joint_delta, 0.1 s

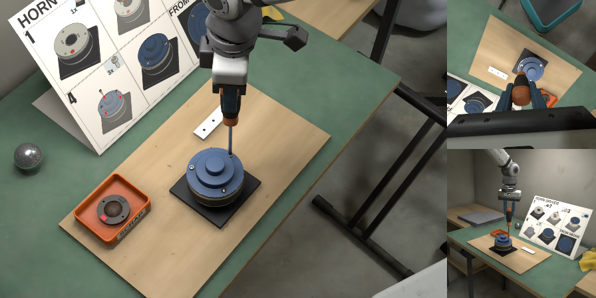R joints -25 25 106 0 49 -34, 516 218 246, 0 0 -100, -86 52 0, 29. Torso joints 587. Camera 0 494 1014, 48 -24 -84, -45 -89 1

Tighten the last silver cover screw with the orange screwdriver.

R501502501500496796471
